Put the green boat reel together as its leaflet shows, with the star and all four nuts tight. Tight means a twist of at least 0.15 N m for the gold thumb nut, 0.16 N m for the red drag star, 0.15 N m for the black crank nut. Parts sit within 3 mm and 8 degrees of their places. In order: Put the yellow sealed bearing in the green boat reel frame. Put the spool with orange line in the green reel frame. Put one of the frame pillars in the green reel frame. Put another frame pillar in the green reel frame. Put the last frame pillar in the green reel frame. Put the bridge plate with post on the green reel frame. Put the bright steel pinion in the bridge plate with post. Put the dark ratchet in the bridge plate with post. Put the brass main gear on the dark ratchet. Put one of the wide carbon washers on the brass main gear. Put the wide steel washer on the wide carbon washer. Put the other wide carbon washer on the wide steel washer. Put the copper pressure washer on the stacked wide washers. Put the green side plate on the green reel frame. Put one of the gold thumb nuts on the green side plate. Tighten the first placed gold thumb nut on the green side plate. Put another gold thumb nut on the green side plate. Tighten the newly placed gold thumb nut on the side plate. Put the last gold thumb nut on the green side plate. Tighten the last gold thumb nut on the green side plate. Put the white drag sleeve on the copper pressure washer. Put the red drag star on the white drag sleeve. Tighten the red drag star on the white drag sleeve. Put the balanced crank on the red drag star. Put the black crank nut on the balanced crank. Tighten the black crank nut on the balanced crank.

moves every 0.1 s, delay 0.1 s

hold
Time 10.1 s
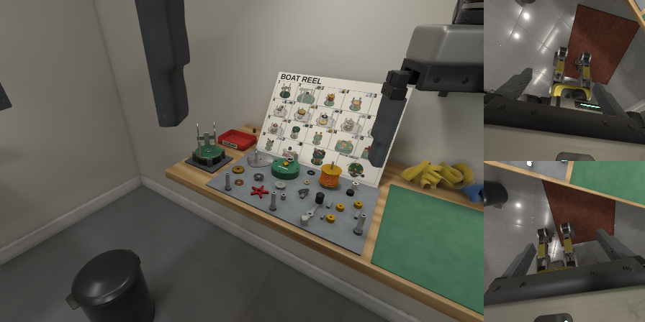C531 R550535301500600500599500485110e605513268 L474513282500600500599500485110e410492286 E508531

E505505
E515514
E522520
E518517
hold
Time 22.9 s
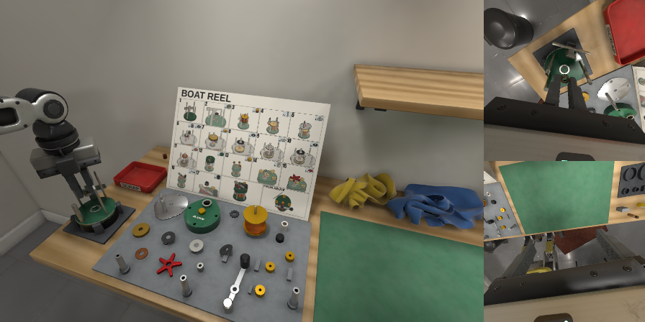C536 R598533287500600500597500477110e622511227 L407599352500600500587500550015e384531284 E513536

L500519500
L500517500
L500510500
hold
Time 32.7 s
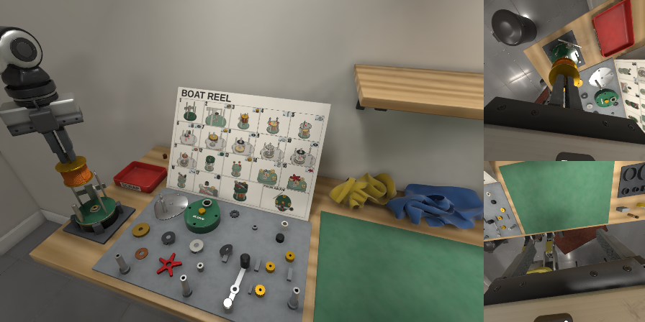C536 R598533287500600500597500477110e622511227 L407575352500600500585500553005e384526283 E513536

L501520500
L501520500
L500519500
L500518500
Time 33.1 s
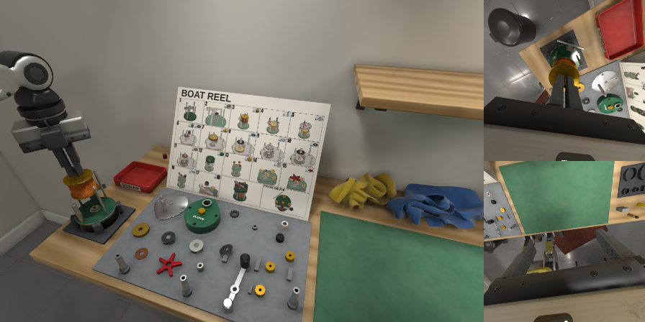C536 R598533287500600500597500477110e622511227 L407584352500600500585500553005e384529283 E513536

L500518500
L500517500
L500510500
hold
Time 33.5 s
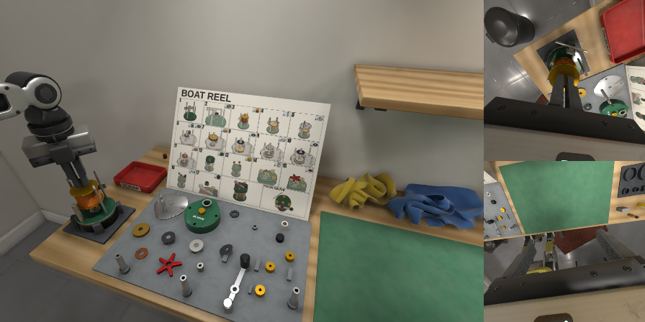C536 R598533287500600500597500477110e622511227 L407592352500600500585500553005e384531284 E513536

hold
L500500500
L501502500
L501504500
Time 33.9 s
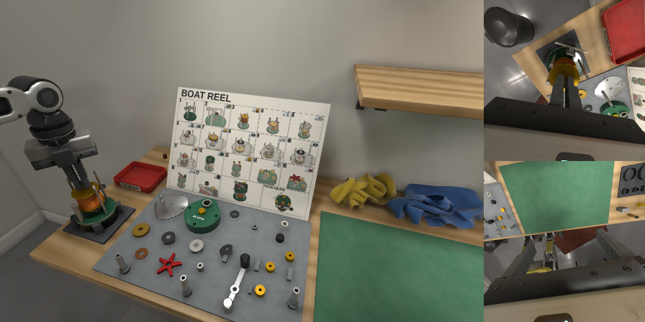C536 R598533287500600500597500477110e622511227 L407594352500600500585500553005e384531284 E513536

L501505499
L500505499
L500505500
L500505500
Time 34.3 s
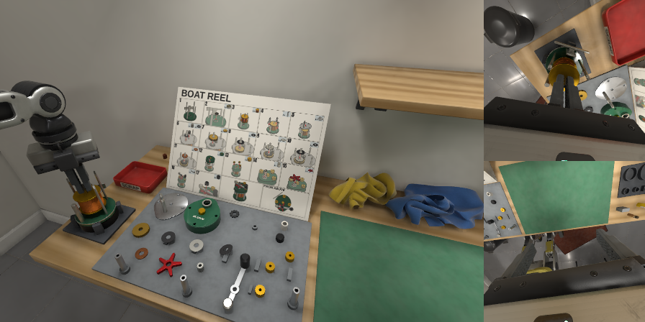C536 R598533287500600500597500477110e622511227 L407596352500600500585500553005e384531284 E513536

hold
hold
hold
L500500500500500500514
L500500500500500500509
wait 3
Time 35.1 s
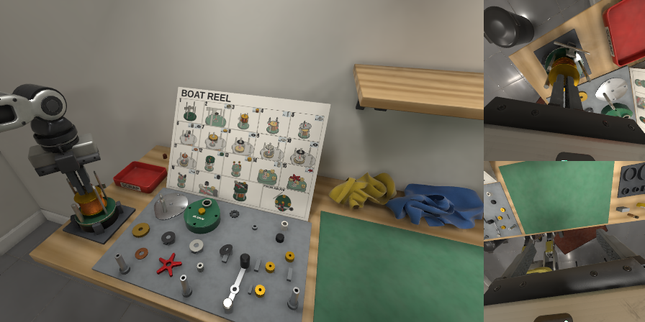C536 R598533287500600500597500477110e622511227 L407597352500600500585500553005e384532284 E513536

hold
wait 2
L500493500
L500480500
L503469496500499500500e498491496
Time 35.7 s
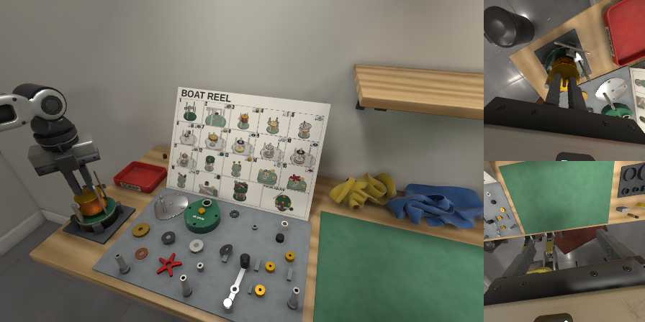C536 R598533287500600500597500477110e622511227 L407597351500600500585500553014e384532284 E513536

L509464490500497500500e497488494
L516474481500494500510e494495490
L525495471499491500500
L530512466499490500500
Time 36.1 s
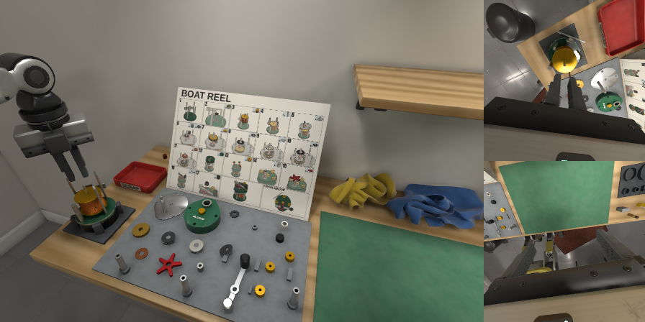C536 R598534287500600500597500477110e622511228 L411583347500600501582500557022e382528281 E513536

L531518464500489500500
L530519464500489499500
L530520464499489499500
L529522466499489500500
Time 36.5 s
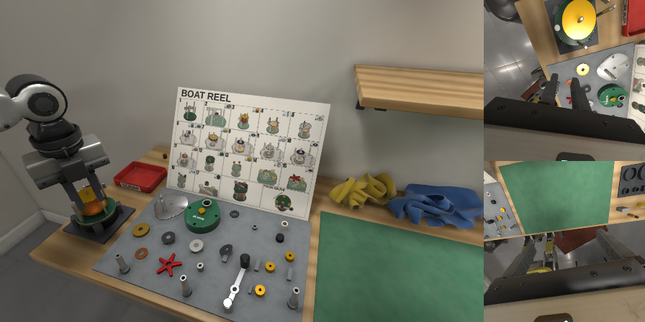C536 R598533287500600500597500477110e622511228 L424589332499600501572500569024e378531275 E513536

L526523469500490500500
L519524477500493499500
L510525488
L504520495499499499500
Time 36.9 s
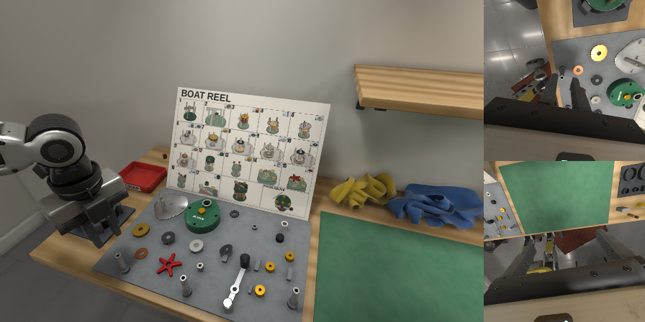C536 R598533287500600500597500477110e622511228 L435599318499600500561500579024e378533275 E513536

hold
L500501500500500500500
hold
hold
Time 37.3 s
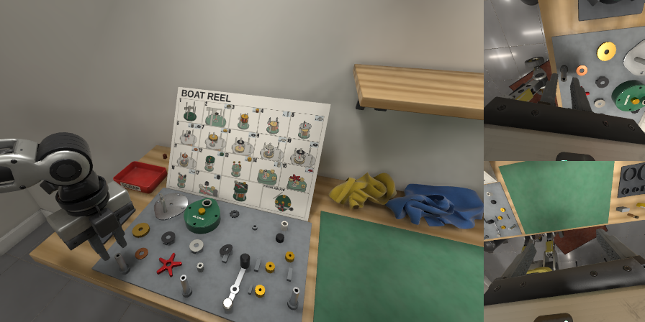C536 R598533287500600500597500477110e622511228 L436604317500600500561500580024e379534276 E513536

L501507500
L502514500
L501514499e502500503
L500510499e501499503
L500506500e500500502
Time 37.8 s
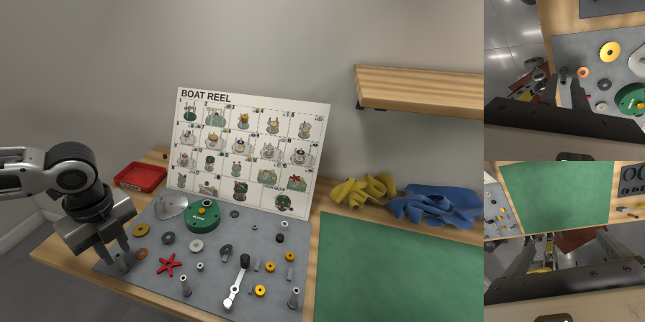C536 R598534287500600500597500477110e622511227 L436609317500600499561500580024e379535277 E513536

Le500500501
hold
L500499500500500500476
hold
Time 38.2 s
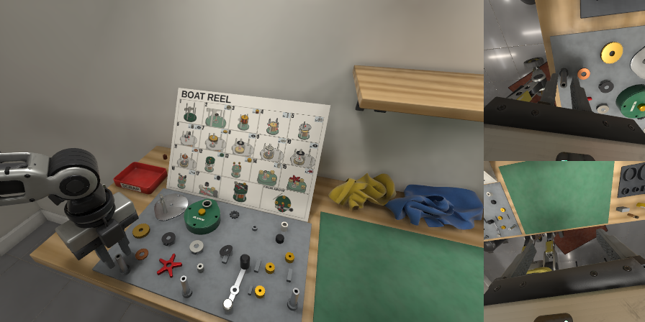C536 R598534287500600500597500477110e622511227 L436611317500600500561500580024e380535278 E513536

hold
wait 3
L500492500
L499483501
L496473504500499500500
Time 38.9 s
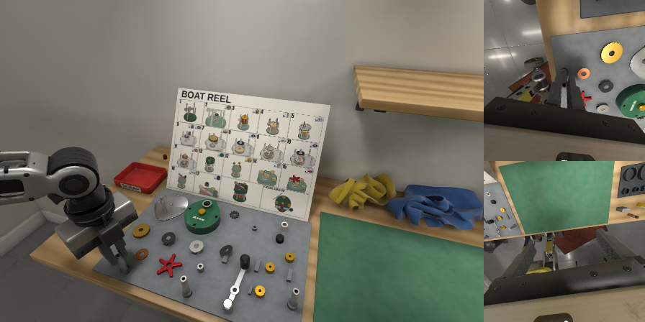C536 R598534287500600500597500477110e623511227 L436609317500600500561500580011e379535277 E513536

L491465508500497500500
L480467517500494500500
L470472526500491500500
L467475530500490500500
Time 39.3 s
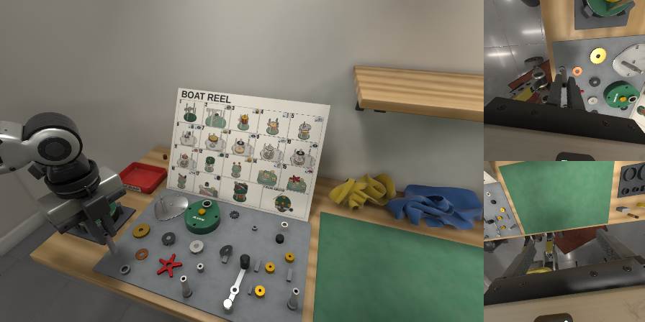C536 R598534287500600500597500477110e622511227 L432596321500600500557500582011e377533274 E513536

L467475531500490501500
L468475531500490501500
L468475531500490501500
L467476531500490501500e507491511
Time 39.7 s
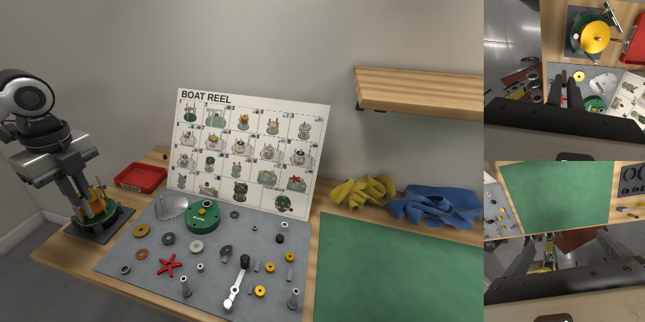C536 R598534287500600500597500477110e623511227 L417585335501600500543500590011e378532274 E513536

L467476531501490500500e508489513
L467477531501490501500
L469483528500491501500
L479500519500494501500
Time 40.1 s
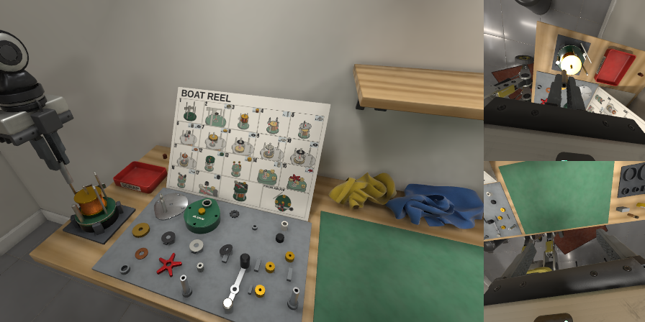C536 R598534287500600500597500477110e622511227 L405574347501600500531500595011e381527280 E513536

L489515510501497501500
L496514503
L499506500
L500501500500500500500
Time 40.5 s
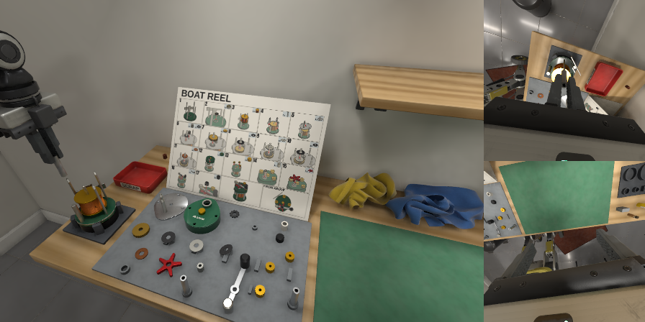C536 R598534287500600500597500477110e622511227 L397575354500600500523500597011e383527283 E513536

hold
hold
L501500500
L501502500
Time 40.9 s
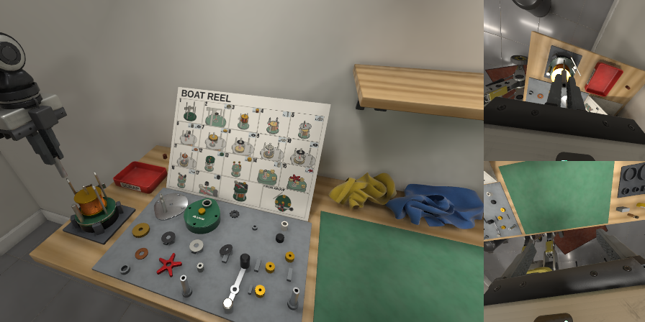C536 R598534287500600500597500477110e622511227 L397576354500600500523500597011e383527283 E513536

L502504500
L501505500
L500505500
L500505500
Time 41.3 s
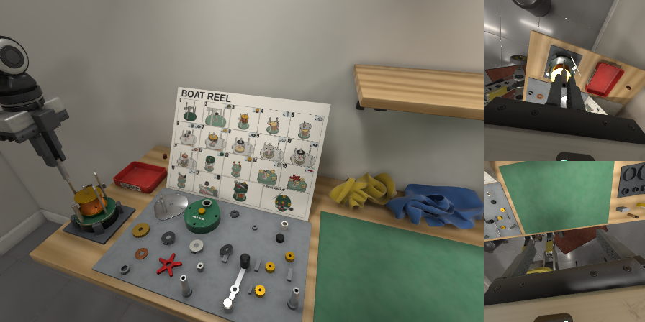C536 R598534287500600500597500477110e622511227 L397578354500600500523500597011e383527283 E513536

L500505500
L500503500
L500501500
hold
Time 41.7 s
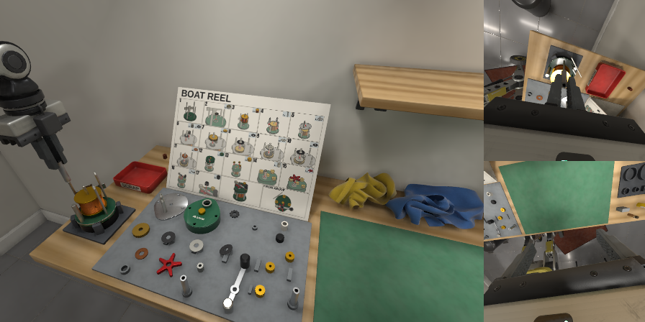C536 R598534287500600500597500477110e622511227 L397579354500600500523500597011e383528283 E513536

hold
L500512500
L500525500
L501531501
L501531501
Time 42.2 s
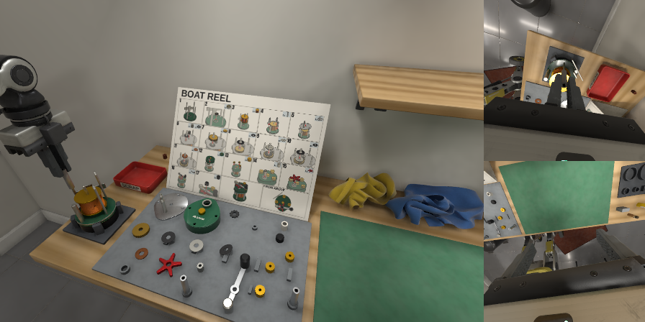C536 R598534287500600500597500477110e622511227 L397585354499600500523500597011e383529283 E513536

L501530500
L501528500e501504501
L501521500e502500503
L501512500e501501502
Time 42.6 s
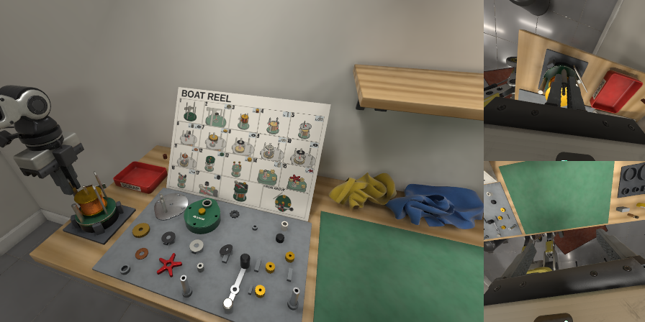C536 R598534287500600500597500477110e622511227 L397599354500600500523500597011e384532284 E513536

L501505500
hold
L501501500
hold
L500500500
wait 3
L500500500500500500514
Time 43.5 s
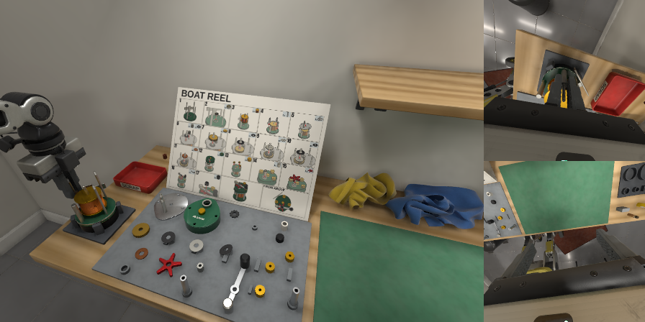C536 R598534287500600500597500477110e622511227 L397601354500600500523500597011e384533284 E513536

L500500500500500500508
L500499500
L500489500
L501475500
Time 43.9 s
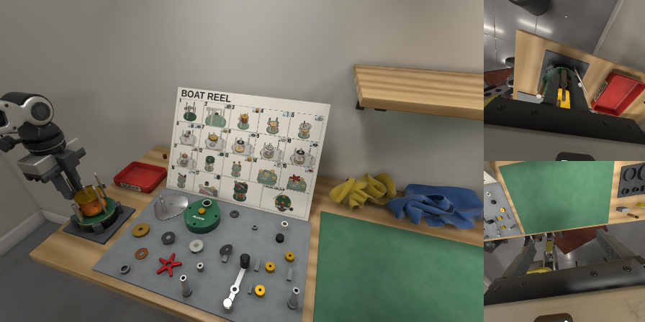C536 R598534287500600500597500477110e622511227 L397601354500600500523500597019e384533284 E513536

L502462499
L505456497
L516466490500502500500
L530481480500505500505
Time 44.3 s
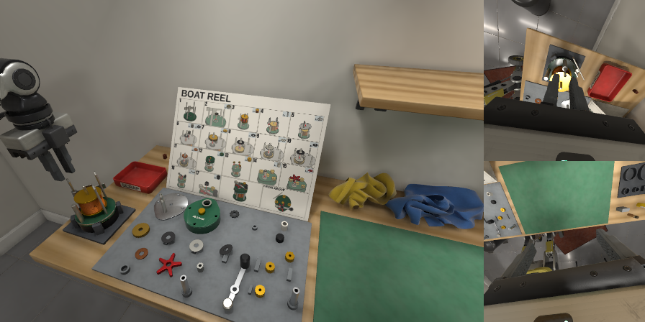C536 R598534287500600500597500477110e622511227 L399584353500600501523499597019e383530283 E513536

L539495475499506500500
L543505473499506500500
L544510473499506500500e498498496
L543511472500506499500
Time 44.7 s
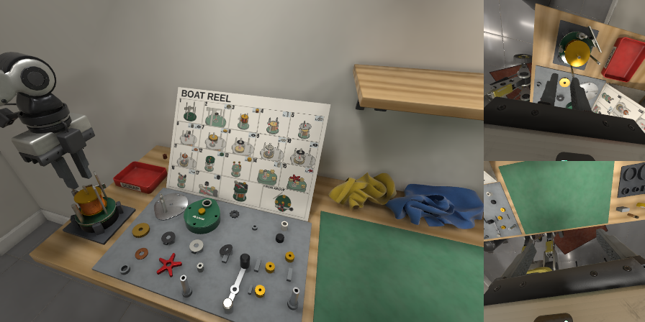C536 R598534287500600500597500477110e622511228 L414582343499600500531500595024e381530279 E513536

L543511472500506499500
L542512472499506499500
L543511472499507499500
L544510472500507500500
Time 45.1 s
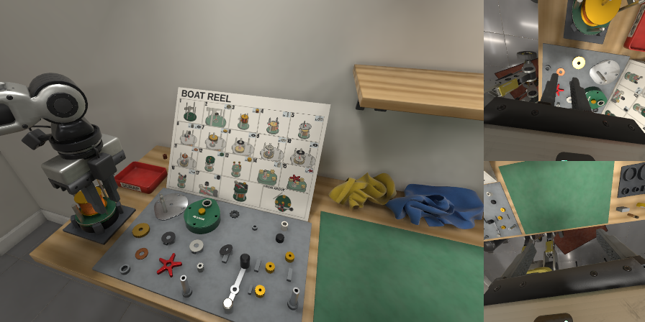C536 R598534287500600500597500477110e622511227 L435588329500600500541500591024e381529280 E513536

L543510472500506500500
L543511473499506499500e516495521
L543511473499506499500e520493524
L543510473500506500500
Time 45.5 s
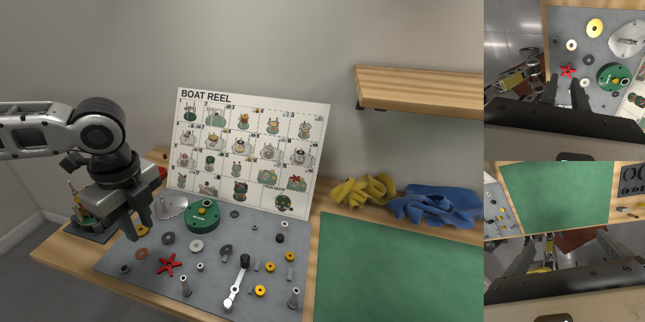C536 R598534287500600500597500477110e622511227 L454592317500600500550500587024e387528288 E513536

L541513474500506500500
L537516476500506499500
L525520483
L512523492
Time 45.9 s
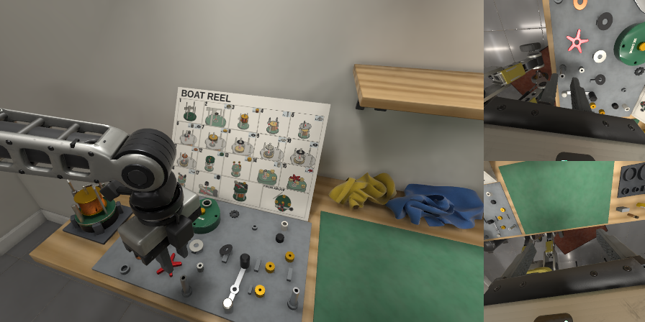C536 R598534287500600500597500477110e622511227 L471598306500600500557500582024e399528300 E513536

L503517498500501499500
L500507500
L500501500500500500500
hold
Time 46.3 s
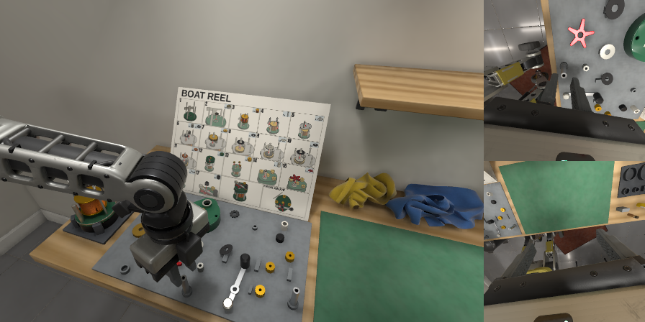C536 R598533287500600500597500477110e622511227 L473604305500600500558500582024e403531303 E513536

hold
L500505499
L500512498
L500514499
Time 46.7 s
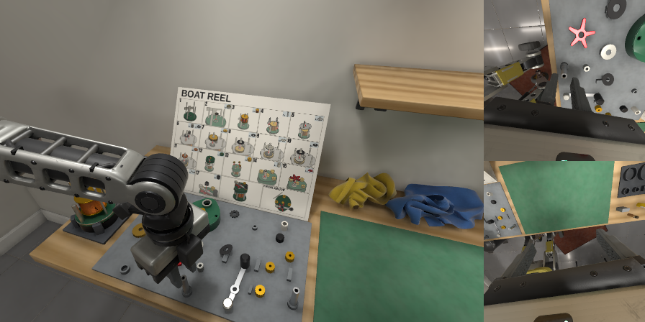C536 R598533287500600500597500477110e622511228 L473605304500600500558500582024e403531303 E513536

L499511500e501503501
L499507500e502499501
Le502498501
hold
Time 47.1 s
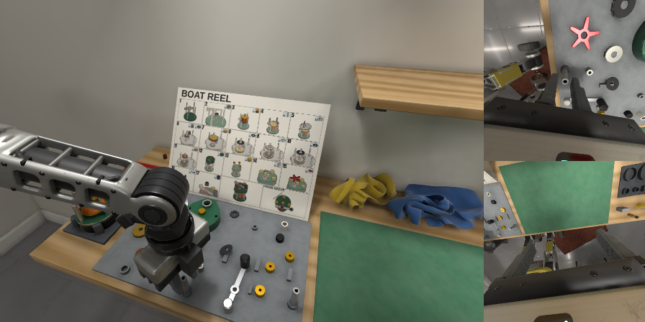C536 R598534287500600500597500477110e622511227 L472610304500600500558500582024e404533304 E513536

L500500500500500500476
hold
hold
hold
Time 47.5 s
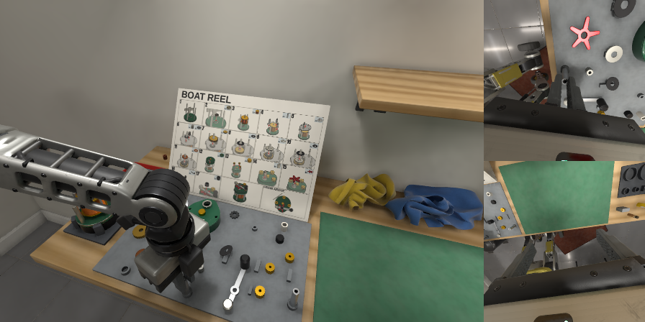C536 R598534287500600500597500477110e623511227 L472611304500600500558500582011e404533304 E513536

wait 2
L500491500
L499482501
L494472505
L487465510499499500500
L475468518499497500500
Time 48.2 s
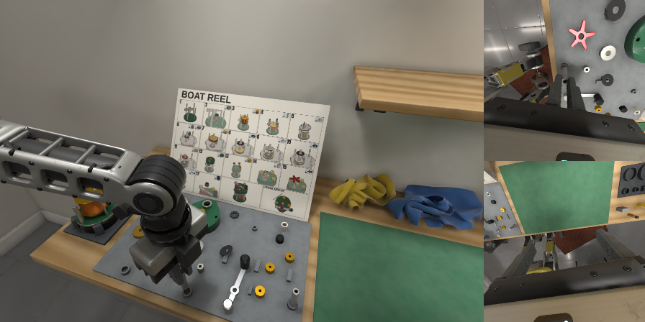C536 R598534287500600500597500477110e622511227 L471604305500600500558500582011e402530302 E513536

L466476526500496500500
L462480530500496500500
L461480530500496501500
L461479530500496501500
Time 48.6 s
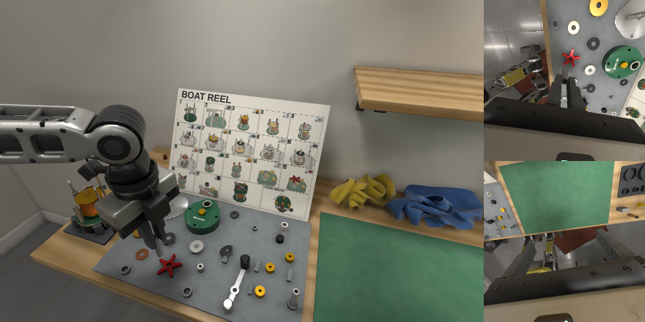C536 R598534287500600500597500477110e623511227 L458591316501600500553500585011e390528292 E513536

L461479530500496500500
L461480530500496500500
L461480529500495501500
L461479530501495501500
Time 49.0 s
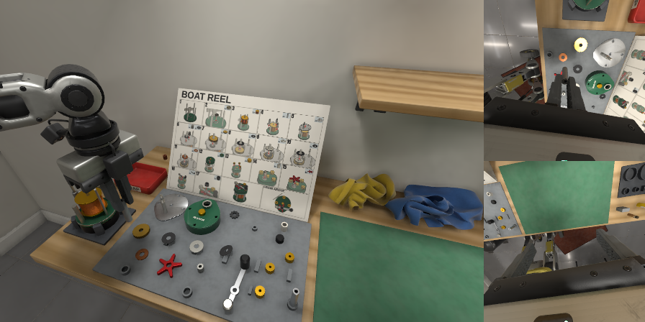C536 R598534287500600500597500477110e623511227 L441582329501600499548500588011e384528284 E513536

L462479530501496501500
L462482530500496501500e502493501
L464487527500496501500
L476502519
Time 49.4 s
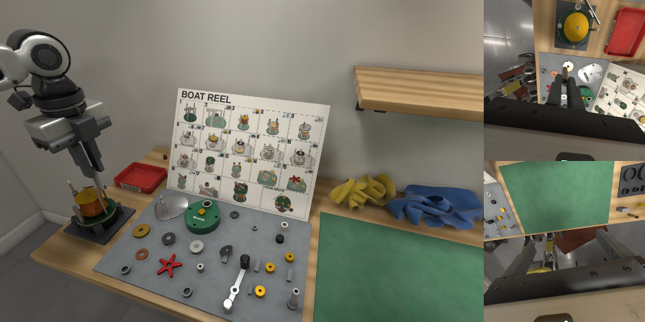C536 R598534287500600500597500477110e623512227 L426574340501600500543500590011e383526283 E513536

L488516510
L495515504
L499505501501499500500
hold
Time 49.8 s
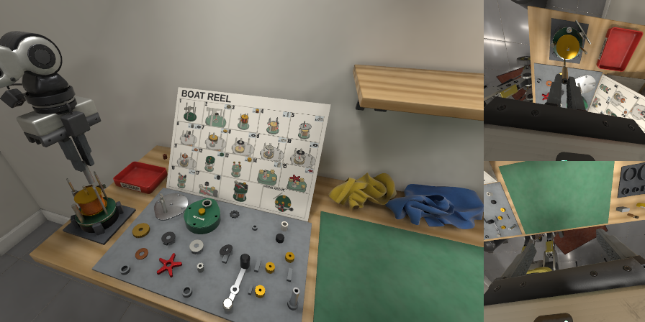C536 R598534287500600500597500477110e622511227 L417576347500600499540501592011e384527284 E513536

hold
L500501500
L500502500
L500504499
